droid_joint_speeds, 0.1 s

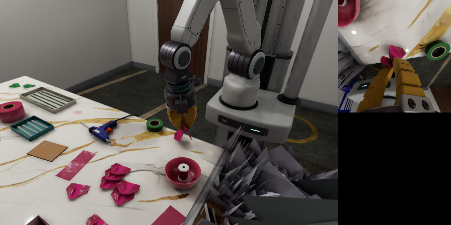R joints 19 25 124 42 -23, 341 -98 64, -16 6 -99, 6 -100 -7, 3. Torso joints 421. Camera 846 155 466, -72 -44 -53, -52 85 0

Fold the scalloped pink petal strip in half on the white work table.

[-0.01, 0.52, -0.76, 1.15, -0.94, 0.98, 0.001]
